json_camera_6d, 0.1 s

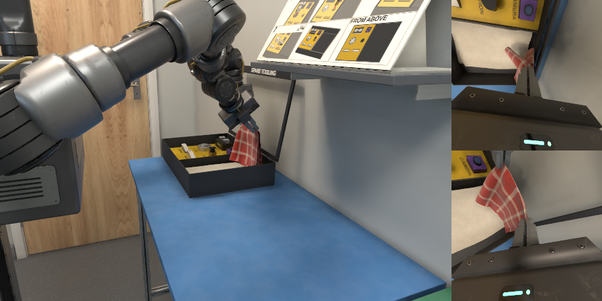R 88 -73 1040, 52 49 70, 76 -64 -12, 3. L 55 -105 1157, 21 96 20, 94 -25 23, 2. Base. Camera 434, 1 -95 -30
{"right": {"position": [0.088, -0.073, 1.040], "rotation": [-0.391, -0.597, 0.700, 0.762, -0.637, -0.118], "gripper": 0.003}, "left": {"position": [0.055, -0.105, 1.157], "rotation": [-0.271, -0.139, 0.952, 0.940, -0.251, 0.231], "gripper": 0.002}, "base": [0.000, 0.000, 0.000]}

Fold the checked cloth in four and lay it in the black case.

{"right": {"position": [0.086, -0.054, 1.052], "rotation": [-0.455, -0.560, 0.692, 0.719, -0.690, -0.086], "gripper": 0.000}, "left": {"position": [0.045, -0.086, 1.167], "rotation": [-0.345, -0.139, 0.928, 0.921, -0.243, 0.306], "gripper": 0.000}, "base": [0.000, 0.000, 0.000]}
